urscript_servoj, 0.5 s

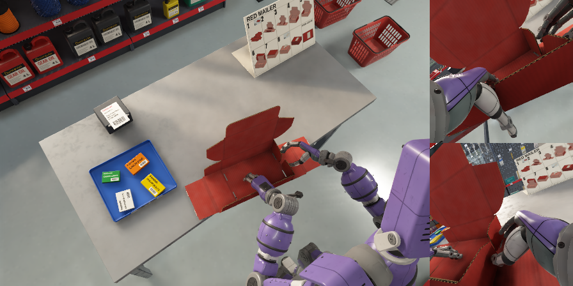R joints 12 14 2 116 48 -48 31, 469 -115 45, 27 81 -53, 96 -27 7, 51, tips 16 14 125, 21 80 125, 4 80 125, -12 81 122. L joints 34 22 -43 123 -3 -87 45, 434 58 10, 11 0 -99, -99 6 -11, 96, tips 15 12 123, 21 -106 124, 4 -106 125, -13 -107 122. Torso joints 480. Base. Camera 266 486 1235, 32 -29 -90, -58 -81 6
servoj([0.2028, 0.2366, 0.0322, 2.0297, 0.8443, -0.8355, 0.5464]) # right
rq_move(119) # right
set_thumb([0.016, 0.014, 0.125]) # right
set_index([0.021, 0.080, 0.125]) # right
set_middle([0.004, 0.080, 0.125]) # right
set_ring([-0.012, 0.081, 0.122]) # right
servoj([0.6011, 0.3858, -0.7457, 2.1506, -0.0543, -1.5109, 0.7775]) # left
rq_move(0) # left
set_thumb([0.015, 0.012, 0.123]) # left
set_index([0.021, -0.106, 0.124]) # left
set_middle([0.004, -0.106, 0.125]) # left
set_ring([-0.013, -0.107, 0.122]) # left
set_torso([0.480])
set_base([0.000, 0.000, 0.0000])

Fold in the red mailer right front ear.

servoj([0.2246, 0.2271, -0.0126, 2.0202, 0.7893, -0.8199, 0.5883]) # right
rq_move(120) # right
set_middle([0.004, 0.081, 0.125]) # right
servoj([0.6020, 0.3799, -0.7401, 2.1247, -0.0157, -1.5288, 0.7717]) # left
rq_move(22) # left
set_thumb([0.015, 0.012, 0.124]) # left
set_middle([0.005, -0.087, 0.127]) # left
set_ring([-0.012, -0.107, 0.122]) # left
set_base([0.000, 0.000, 0.0002])
